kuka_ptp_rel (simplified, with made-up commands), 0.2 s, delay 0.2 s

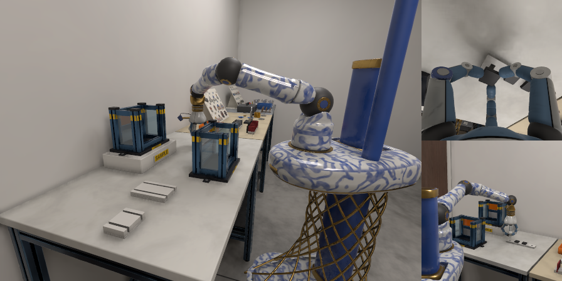R joints 9 69 -67 82 65 72 37, 444 -391 45, 0 0 -100, -50 -87 0, 31, tips 0 -24 132, 20 11 132, -22 11 133. Torso joints 594. Base. Camera 603 699 355, -20 -94 -28, -98 20 1

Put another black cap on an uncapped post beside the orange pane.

PTP_REL {A1 -6.72, A2 -3.41, A3 -3.57, A4 4.64, A5 -1.77, A6 1.54, A7 1.65}
GRIP(16.3)
SET_torso({t1 1.1})
